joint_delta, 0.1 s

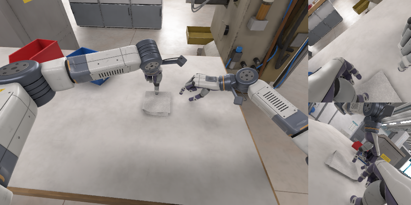R joints 52 39 -51 80 120 -56 -67, 599 -97 33, 9 52 -85, 15 83 53, 22, tips 15 21 124, 15 72 126, 7 44 74, -10 40 66, -21 39 59. L joints 84 23 -86 90 56 -78 70, 619 31 49, -10 -4 -99, -100 1 10, 21, tips 15 -22 125, 15 -72 125, 7 -43 74, -10 -40 65, -22 -39 59. Torso joints 640. Base. Camera 130 5 488, 68 5 -73, 8 -100 0

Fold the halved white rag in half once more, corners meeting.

R499500500500500501499499t500500500i500500500m500500500r500500500l500500500 L485598519621487539552501t500501500i500500500m500500500r500500500l501500500 T501 B500500500
